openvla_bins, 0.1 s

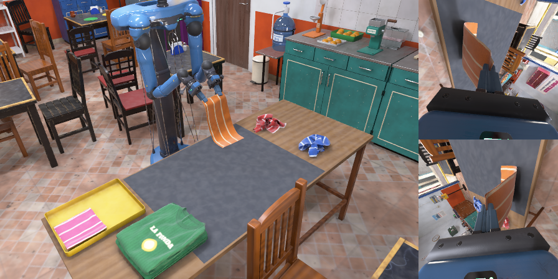R -27 -247 2014, 65 76 -5, -39 38 84, 2. L 69 -297 2081, 38 90 -23, 39 -38 -84, 2. Base. Camera 1981, -3 -83 -56

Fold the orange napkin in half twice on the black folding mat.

127 117 121 129 127 129 0 127 117 122 129 127 129 0 128 128 128
